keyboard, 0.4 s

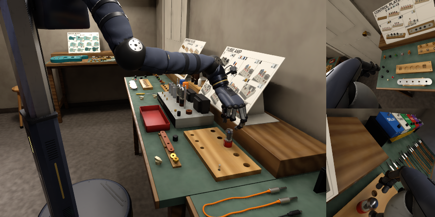R 250 335 673, 0 100 0, 56 0 -83, 44, tips 15 17 124, 24 76 125, 6 76 125, -10 40 66, -21 39 60. L -354 -4 1445, 0 100 0, -72 0 -69, 96, tips 15 12 123, 21 -106 124, 4 -106 125, -13 -107 122, -28 -104 102. Base. Camera 450, 0 38 92, 100 0 0

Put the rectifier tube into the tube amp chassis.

R> a4 f27 s2 x1
